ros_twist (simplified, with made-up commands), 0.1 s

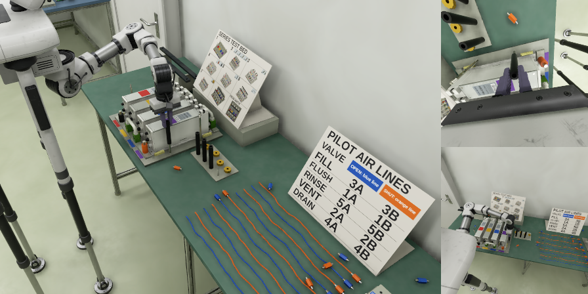R 539 -287 165, 0 0 -100, -100 -1 0, 16. Base. Camera 53 -1466 1082, 41 65 -64, 85 -53 1

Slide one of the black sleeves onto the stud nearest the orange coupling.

twist: {linear: {x: 0.001, y: 0.000, z: -0.121}, angular: {x: 0.00, y: 0.00, z: 0.00}}
gripper: {position: 0.000}
cmd_vel: {linear: {x: 0.000, y: 0.000}, angular: {z: 0.00}}
